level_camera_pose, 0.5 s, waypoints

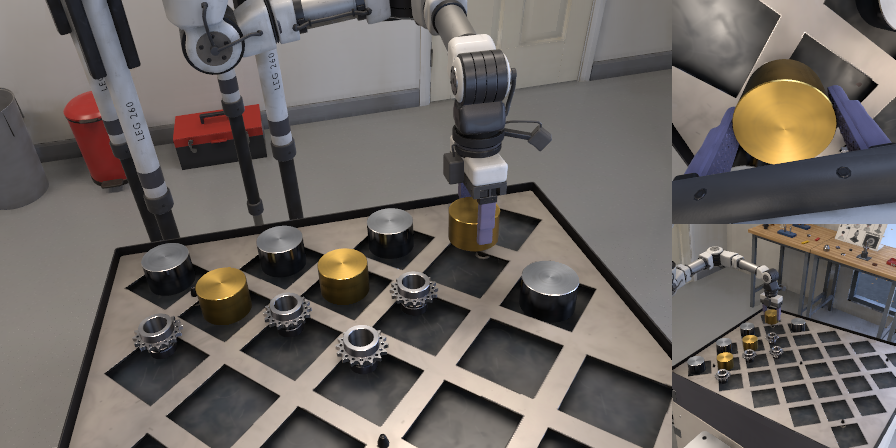R 161 601 687, 2 99 -12, 15 -12 -98, 75. Base. Camera 676, -5 65 76, 100 8 0
R540650422502599488515488402075 B500500500

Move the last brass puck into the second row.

R535656415502599488514488402065
